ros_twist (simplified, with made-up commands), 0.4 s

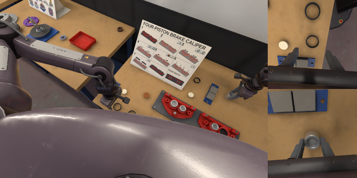R 496 -555 39, 0 0 -100, 92 -38 0, 41. L 294 154 95, 0 0 -100, -93 38 0, 72. Base. Camera 116 10 697, 42 8 -90, 19 -98 0

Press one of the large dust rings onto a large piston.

right_twist: {linear: {x: -0.023, y: 0.009, z: 0.049}, angular: {x: 0.00, y: 0.00, z: 0.00}}
right_gripper: {position: 0.032}
left_twist: {linear: {x: 0.000, y: -0.002, z: -0.053}, angular: {x: 0.00, y: 0.00, z: 0.00}}
left_gripper: {position: 0.072}
cmd_vel: {linear: {x: 0.000, y: 0.000}, angular: {z: 0.000}}
